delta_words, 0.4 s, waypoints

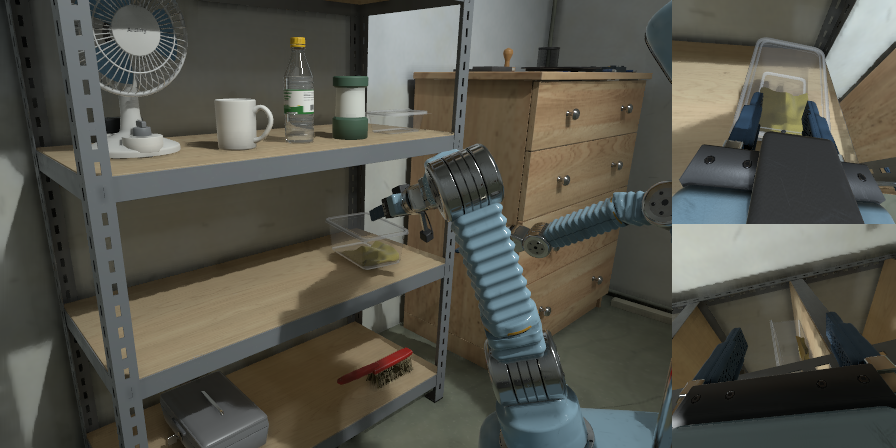R 357 432 1328, -75 12 65, 9 99 -8, 94. L 124 343 1213, -44 45 78, 87 0 49, 49. Camera 942, 0 29 96, 100 0 0

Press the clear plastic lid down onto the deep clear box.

R right 0 tipaway 0 L right 20 up 7 near 56 tipnear 3 tipright 2 open 45
